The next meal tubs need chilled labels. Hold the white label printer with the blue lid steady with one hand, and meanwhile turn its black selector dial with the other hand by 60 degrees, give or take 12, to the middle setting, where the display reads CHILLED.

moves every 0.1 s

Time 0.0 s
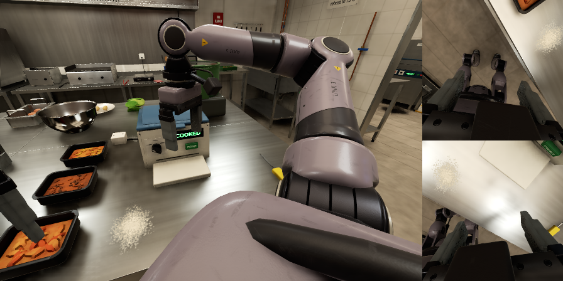C529 R485549343500600499546501589094e556506344 L444544267499600500546500589094e414511205

R500500500500500500497
R498504502501501501500 L499501502501500500500
R495509506502502503489 L498503504504501499493e497499494
R490519513504503506500 L496505508508502498500e494502491
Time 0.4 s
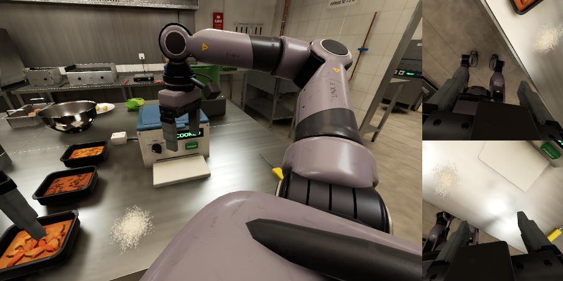C529 R483552345497600501548500588083e556507344 L443545268500600505547496588094e414511204

R483529520507505510491 L495508512512503497487e490510489
R480536524508506512500 L493510515514504496500e487516487
R479538525509507513494 L492510517516505496482
R479538525509507513500 L493510517516504496500
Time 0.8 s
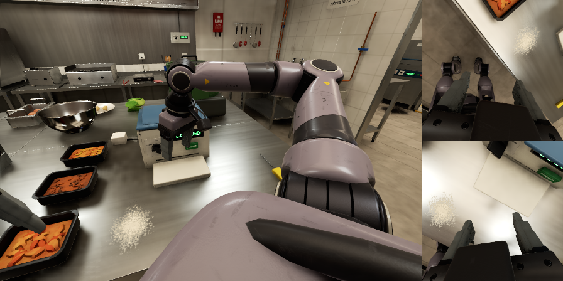C529 R475568355481597514556499583068e557516347 L440549275507596526552475582076e409516199

R479538524509507512500 L493510516516504496495
R482538522508506511500 L493510516516504496500
R484536519507505510500 L493509515516504496500
R488530515505504508500 L494507512513503497500
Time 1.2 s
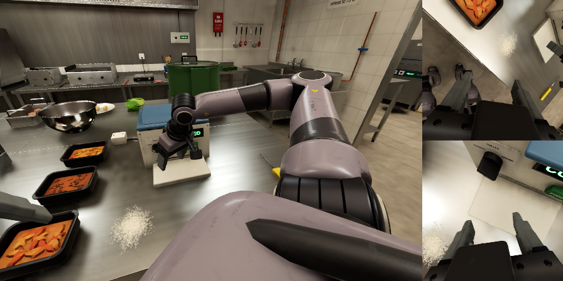C529 R467584364469591526563499577068e556521349 L437553282514587547554454570071e404527193

R492521510504502505500 L496505509509502498500
R496511505502501503500 L498503505505502499500
R498504502 L499501502502501499503
L500500500
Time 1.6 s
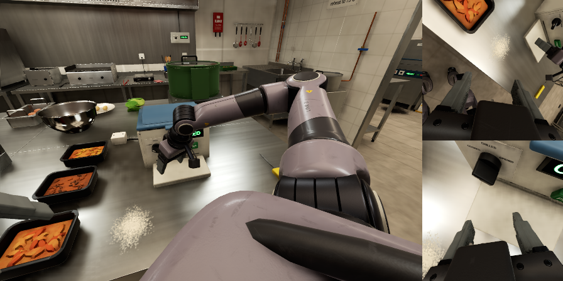C529 R466588366466589529565500576068e555522350 L436554284517584552555448566071e403531191

hold
hold
L500500500500500500503
L500500500500500500495
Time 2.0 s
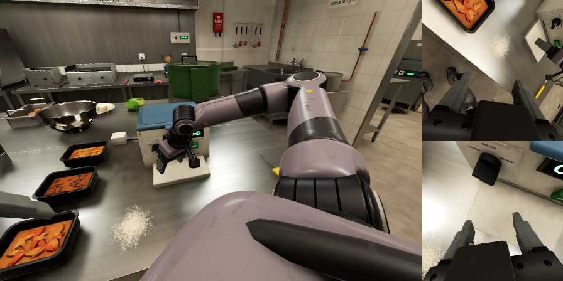C529 R466588366466589529565500576068e555522350 L436554283517584552554448566074e403531191

hold
hold
R500501500
R498504502 L500501501
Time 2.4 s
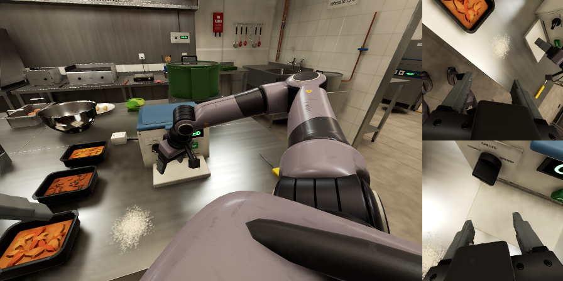C529 R465589366466589529565500576068e555522350 L436554283517584552554448566069e403531191

R496509504 L500502502502500500497
R493514506 L498503504504501499507
R492518507500501500500 L497504505506501499496
R495517504 L496506508509501499500
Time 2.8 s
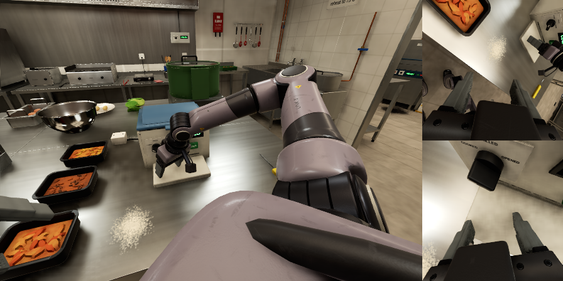C529 R463595369466589529565500576068e549519351 L436555285518580558555443561066e402534190

R498513502 L497507509510501498493
R499510500 L496507510511502498500
R499510497 L496508511512502498496
R496513490500501500500 L495509511511502498500
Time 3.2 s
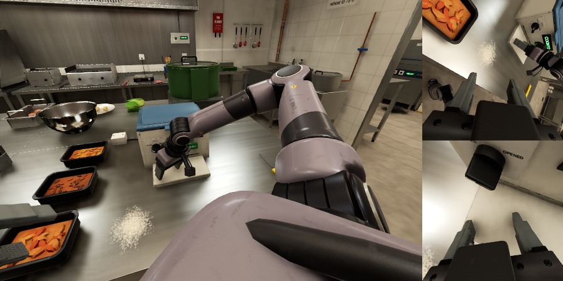C529 R462597369465589530565501576067e547519351 L434559290522568569554432549055e401542187

R493514480500502499500 L494508511511501498496
R492514469499503498500 L494508511511501498500
R491515462498502498500 L495508511511502497497
R491515458498502497500 L495508511511502497500
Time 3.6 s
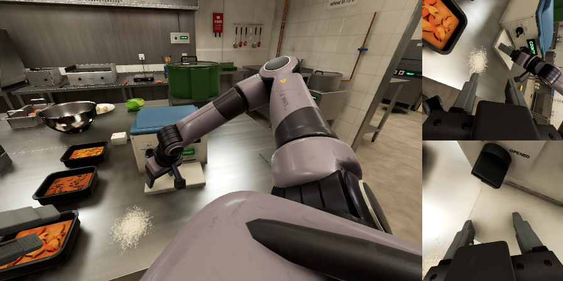C529 R457597358465588533569500572067e539515351 L432562294526555579553423536048e401551184

R491515458498502497500e467494500 L494508511512502498496
R491515458498502497500 L494508510512501498500
R491515459497501497500 L495508510511501498497
R490514458497501497500 L495507510511502498500
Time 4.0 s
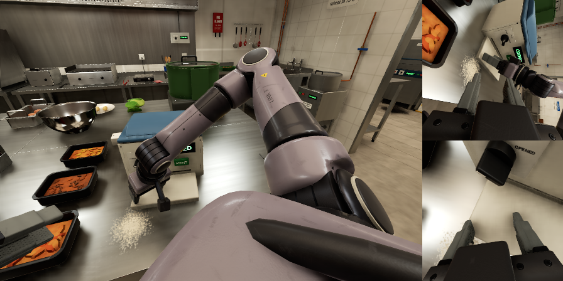C529 R452597342467588535572500569068e527511350 L430565299530540587552417521041e403561182

R490515458497502497500 L495507509510502498497e505516498
R490515459497501498500 L495506508509501498500
R491515462497500498500 L496505507507501498500
R494515470497500498500 L497503505505501499500
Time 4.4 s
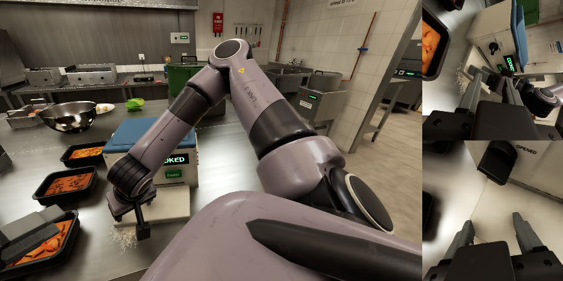C529 R447597328468587537575500566068e511507346 L429567302533528590550414509038e406567182

R497515479 L498503503503500499500
R500515487
hold
hold
hold
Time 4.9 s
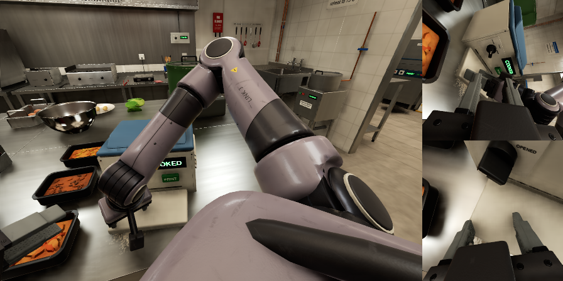C529 R446597325468587537575500566068e507506344 L428567302533526591549413507038e407569182

hold
L497501501
hold
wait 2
R503509495
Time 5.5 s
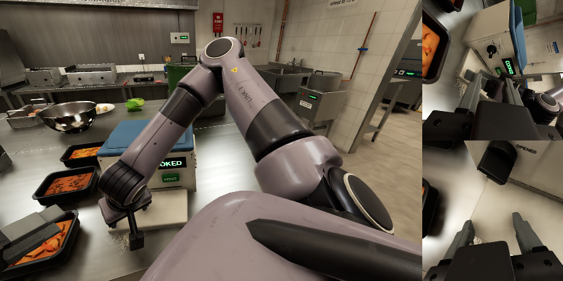C529 R446597325468587537575500566068e507506344 L428567302533526591549413507038e407569182

R505504494497498497497
R510496495497495497500
R517488498498491498490 L501500501
R522487503499487499500e541500512 L503501505500501500500
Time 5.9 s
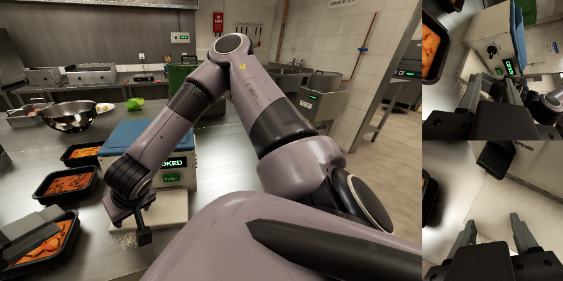C529 R450594323468589532570500571058e513505345 L428567302533526591549413507038e407569182

R527494505499484498500 L504504510
R528499510499483498500 L506507517500501500500
R528502513499483499500 L509509522500502500500
R525505513500485499500 L510509525
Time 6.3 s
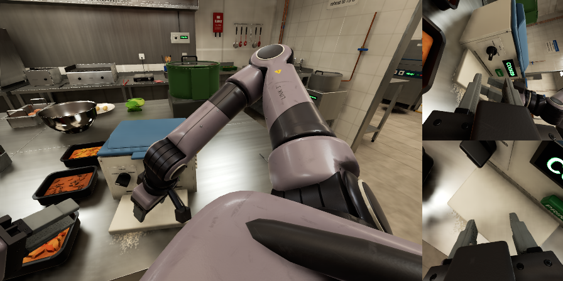C529 R462593327463590522551500586058e537511350 L431570309535526590549413506038e410570189

R520508512500487499503 L510510526500502500500
R512510508500492499500 L510510526
R505511505500497499500 L511510526500502500500
R501511502 L510509525
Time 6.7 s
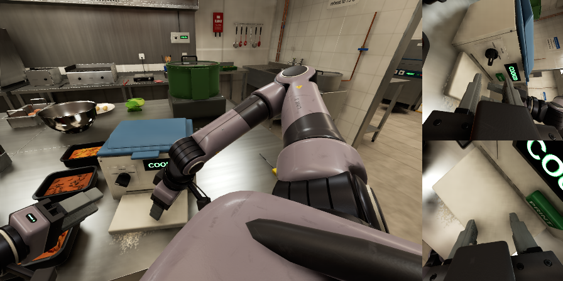C529 R467597330461590516539500592058e549519351 L435574320538526589549413505038e415572200

R500510500500500499503 L508508522500501500500
R501511500500500499496 L505507516
R501513500 L502505510500501500500
L500502505
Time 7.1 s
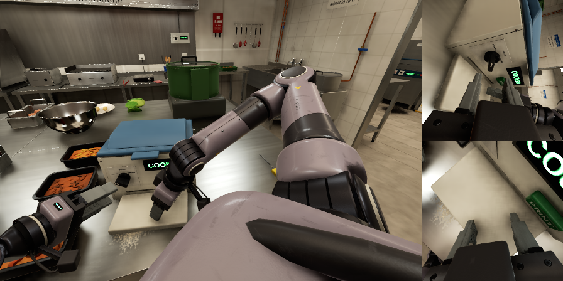C529 R467597331459590516538501592058e549520351 L438577328539526588550413504038e420573208

hold
hold
hold
hold
L500502505
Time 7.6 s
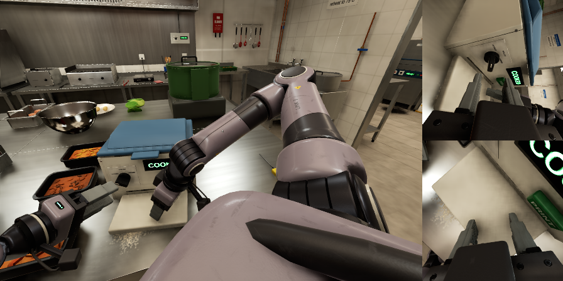C529 R467597331459590516538500592056e549520351 L438577328539526588550413504038e420573208

L501504509500499500500
L502505514
L502507518499498500500
L503507520
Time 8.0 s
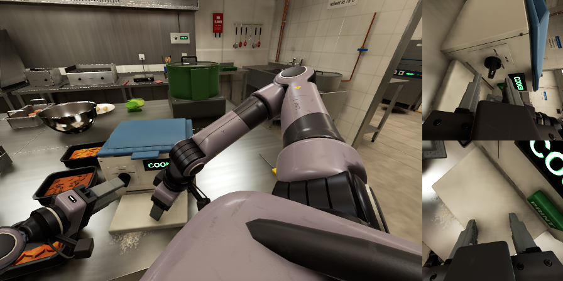C529 R467597331460590516538500592056e549520351 L439579334537527589550413505038e423572213

L503506519500499500500
L502505515500499500500
L500504511
L499503506500499500500
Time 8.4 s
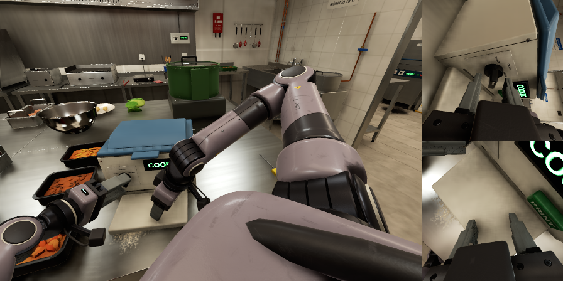C529 R467597331459590516538500592056e549520351 L440580340537526589550413505038e428571219

hold
hold
L499501501500500500462
hold
hold
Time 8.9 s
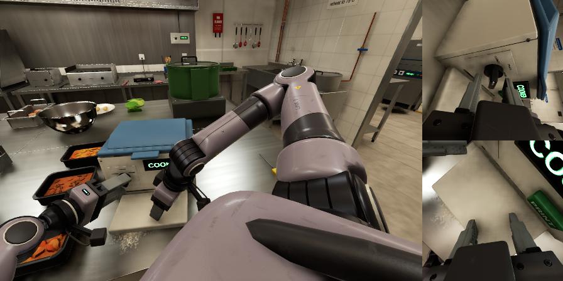C529 R467597331459590516538500592056e549520351 L441580340536526590550413505026e428571219

hold
L499501502
hold
hold
L499501502499500505500e495494499
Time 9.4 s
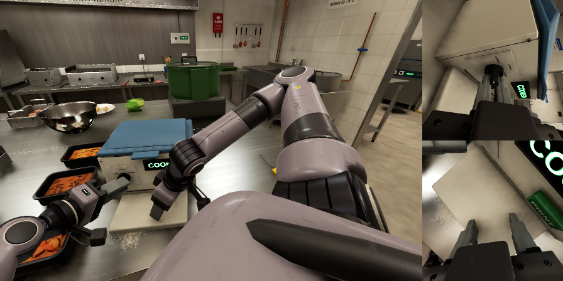C529 R467597331460590516538500592056e549520351 L440580340536527590550414505012e428571219

L498501502499499510500
L498501502499499515500
L498501502500498518500
L498501502501498519500
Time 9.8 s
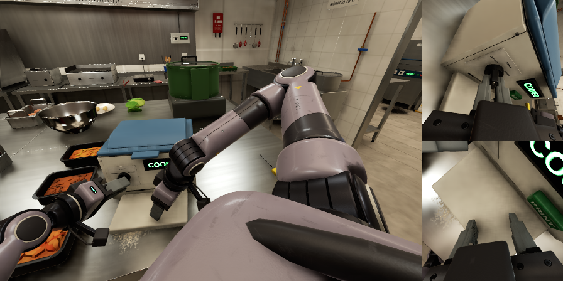C529 R467597331460590516538500592056e549520351 L440580340527537589569428508012e425565219

L498501502501498519500
L498500502502498519500e493485500
L498500502502498519500
L498500502502499519500
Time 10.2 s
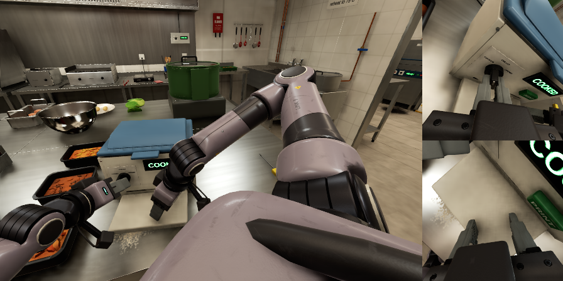C529 R467597331460590516538500592056e549520351 L440581339513544589587451511012e422559219

L498500502503499519500
L498500502503499519500
L498500502502500519500
L498499502502501519500
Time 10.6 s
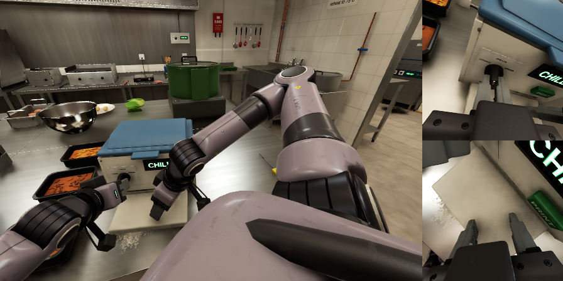C529 R467597331460590516538500592056e549520351 L439581339500546589597478512012e422557220

L498499502503501519500
L499499502503501517500
L499499502503501513500
L499499502502501507500
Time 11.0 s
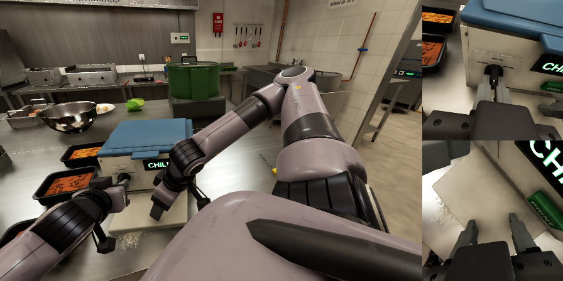C529 R467597331460590516538500592056e549520351 L439581339489544589599499512012e424557221

hold
hold
L500499502502501500522
hold
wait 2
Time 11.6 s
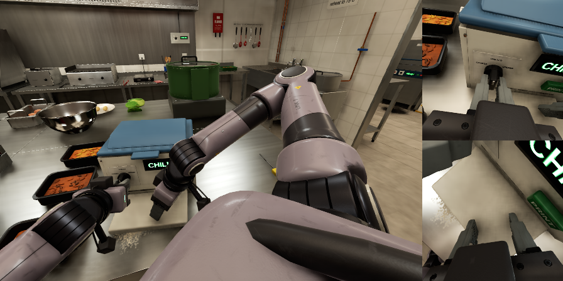C529 R467597331460590516538500592056e549520351 L439580340489543590599500512032e424557222

hold
hold
hold
L498501496
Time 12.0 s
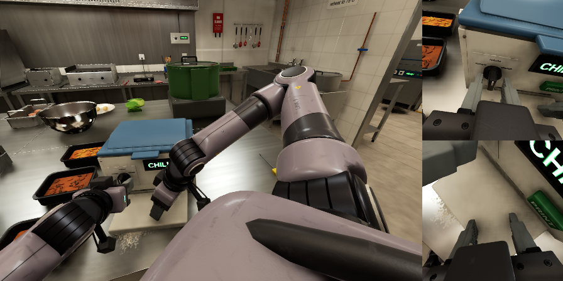C529 R467597331459590516538501592056e549520351 L439580339490542590599500511034e424557221

L498499490
R501512502 L495495482500500500505e484497484
R501510501 L490491475500500500509
R498504499500502499500 L480487470
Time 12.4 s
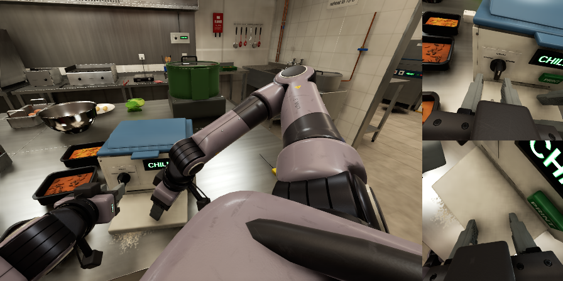C529 R467597330460590516538501592056e549519351 L436577330490542590599500511034e417557215

R493496497500503499505 L473484469500500499526
R480490493501506500500 L469482469
R468488489502509502500 L469480469500500500525e478481467
R460494489502511503500 L471479471
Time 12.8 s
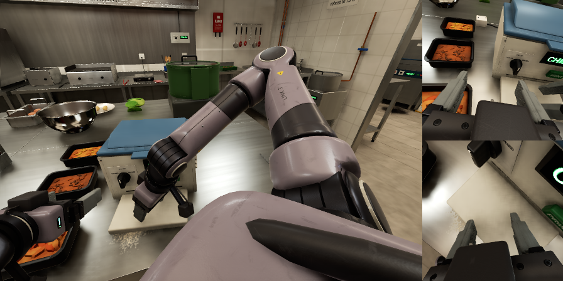C529 R457593327461590522548499588061e535510350 L424568316489542590599500512085e407551200

R458501493501512503497 L474482474499500500509
R467506497500509502500 L481487481
R479509501500505502500 L489492489
R491510503500502501507 L496496496
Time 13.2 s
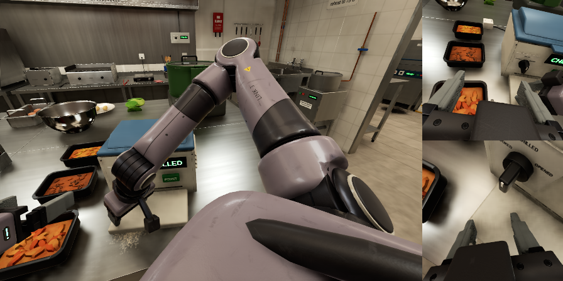C529 R445596326462588527558500582061e515507346 L417563309490542590599500512094e403546190

R498510502500501501500 L499499499
R500509502
R501512504
R503513509499499499500
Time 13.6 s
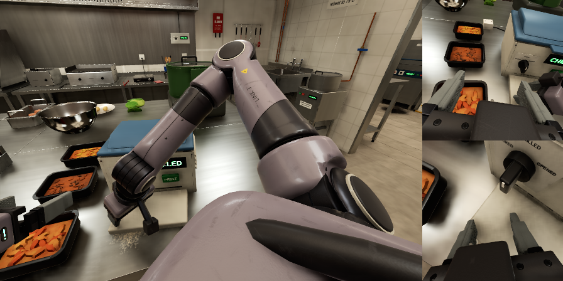C529 R444597327461588528558500582059e514508347 L417563309490542590599500511094e402546191

R506514515
R509514524500498499500e519512509
R512514533500498499500e527514511
R514514539500497499500
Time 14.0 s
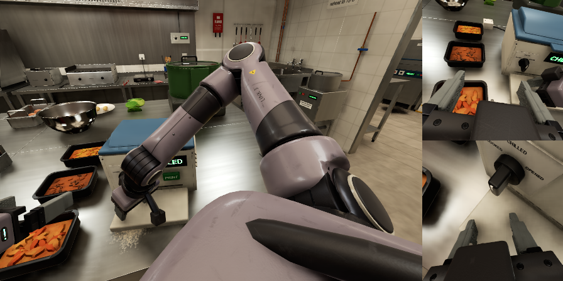C529 R446597330460588527556500583058e519509348 L417563309490542590599500511094e402546190

R498502501500500500500
hold
hold
R500502501
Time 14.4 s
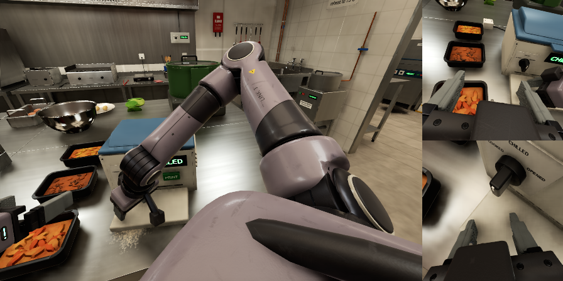C529 R446596330460588527556500583058e518508348 L417563309490542590599500512094e403545190

hold
R500501501500499500460
R500499500500497500460
R500496498499494501460
R499494494499490501500 L500501500
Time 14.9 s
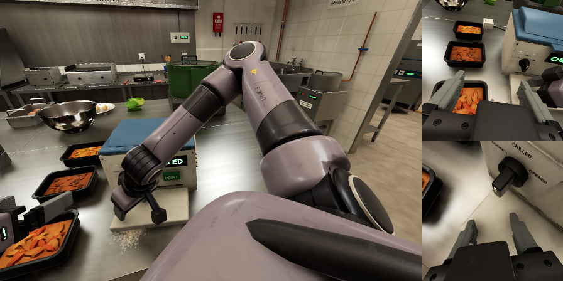C529 R446596329458588524552501585058e521508348 L417563309490542590599500512094e403545190

R498494491499487501500
R497496489499484501463
R498499489499482501500
R499501489499482502500
